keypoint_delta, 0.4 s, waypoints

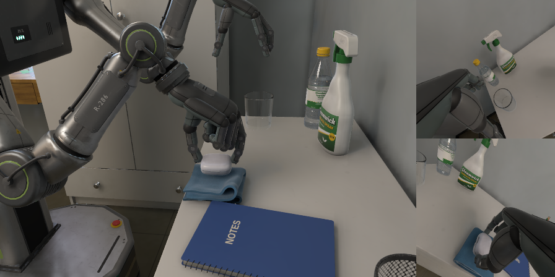R 5 299 565, 1 100 0, 99 -1 -14, 36, tips 18 19 148, 19 91 149, 8 54 74, -12 51 67, -26 50 60. L 84 156 892, 0 100 0, -99 0 15, 114, tips 18 13 147, 25 -124 148, 5 -124 149, -15 -125 145, -33 -123 122. Camera 364, -2 42 91, 100 4 0

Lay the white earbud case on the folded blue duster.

R495509499513500498483501503t501521497i502479496m500500500r500499500l501500500 L500500500501501500501500500
